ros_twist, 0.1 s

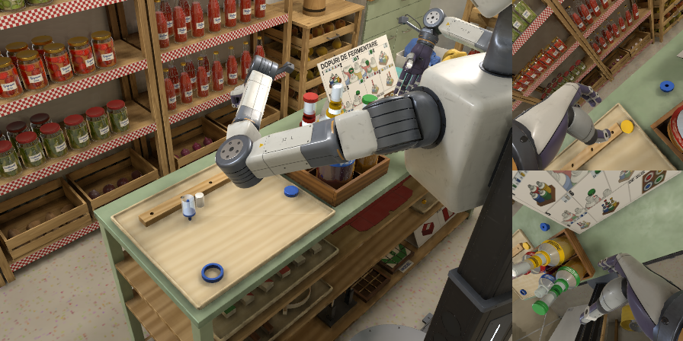R 576 -223 270, -57 75 -34, 37 -13 -92, 96, tips 15 -12 123, 21 106 124, 4 106 125, -13 107 122, -28 104 102. L 633 297 221, 1 -5 -100, -99 -17 0, 58, tips 15 -10 125, 24 -83 126, 6 -83 126, -10 -40 66, -22 -39 59. Base. Camera -549 753 963, 74 -30 -61, -37 -93 0

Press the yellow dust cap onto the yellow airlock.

right_twist: {linear: {x: 0.000, y: 0.000, z: 0.000}, angular: {x: 0.00, y: 0.00, z: 0.00}}
right_gripper: {position: 0.096}
right_thumb: {thumb_x: 0.000, thumb_y: 0.000, thumb_z: 0.000}
right_index: {index_x: 0.000, index_y: 0.000, index_z: 0.000}
right_middle: {middle_x: 0.000, middle_y: 0.000, middle_z: 0.000}
right_ring: {ring_x: 0.000, ring_y: 0.000, ring_z: 0.000}
right_little: {little_x: 0.000, little_y: 0.000, little_z: 0.000}
left_twist: {linear: {x: 0.001, y: -0.001, z: -0.199}, angular: {x: 0.00, y: 0.00, z: 0.00}}
left_gripper: {position: 0.058}
left_thumb: {thumb_x: 0.000, thumb_y: 0.000, thumb_z: 0.000}
left_index: {index_x: 0.000, index_y: 0.000, index_z: 0.000}
left_middle: {middle_x: 0.000, middle_y: 0.000, middle_z: 0.000}
left_ring: {ring_x: 0.000, ring_y: 0.000, ring_z: 0.000}
left_little: {little_x: 0.000, little_y: 0.000, little_z: 0.000}
cmd_vel: {linear: {x: 0.000, y: 0.000}, angular: {z: 0.00}}
